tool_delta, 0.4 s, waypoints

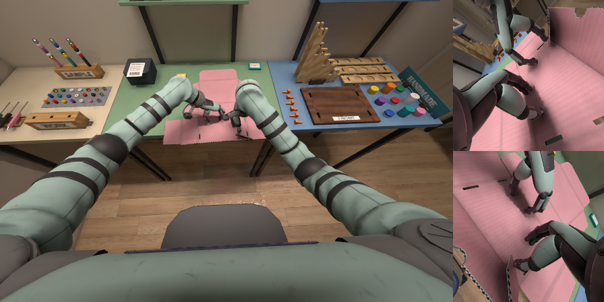R 45 517 369, 10 94 -32, -28 34 90, 43, tips 13 12 105, 18 68 105, 3 68 105. L -52 531 427, 1 100 0, -97 1 -25, 40, tips 14 -14 105, 17 -65 106, 3 -66 105. Base. Camera 546, 1 89 45, 100 -1 0

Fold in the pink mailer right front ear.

R491509466485498493502t501498500m500499500 L500502515499500501502t493501500i502498500m500499501 B500500500
